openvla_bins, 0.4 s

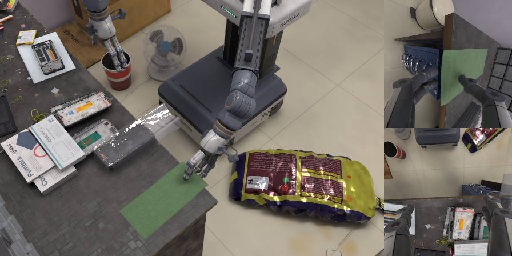R -264 -233 1215, -1 58 81, 66 61 -43, 126, tips 0 -75 146, 12 74 147, -12 74 147. L 3 135 1120, -52 81 28, -51 -3 -86, 37, tips 0 28 146, 12 -26 147, -12 -26 147. Camera 1768, 1 -59 -81

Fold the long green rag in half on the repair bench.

128 128 128 128 128 128 255 128 128 128 128 128 128 128 128 128 129 124 125 142 139 120 42 128 123 128 128 133 128 128 133 128
